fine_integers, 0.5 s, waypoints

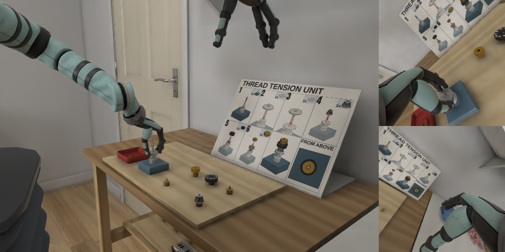R 510 38 382, 0 0 -100, 100 0 0, 81, tips 13 -10 103, 18 89 104, 3 89 105. L 429 414 74, 0 0 -100, -89 -45 0, 26, tips 12 -19 105, 21 -57 106, 6 -58 105. Base. Camera 234 -437 367, 33 91 -24, 94 -35 -1
50980,3756,38210,-22175,-22197,36,8060,1261,-1026,10333,1783,8898,10428,339,8947,10526,42943,41410,7366,26750,-16470,-16,2612,1247,-1895,10464,2067,-5705,10560,562,-5830,10469,0,0,0

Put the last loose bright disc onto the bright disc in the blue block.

50996,3751,38206,-22176,-22199,18,8060,1259,-1023,10334,1784,8896,10429,337,8944,10527,42837,41430,9491,26725,-16491,-11,3689,1228,-1315,10469,2065,-6468,10554,563,-6430,10482,15,-14,-1
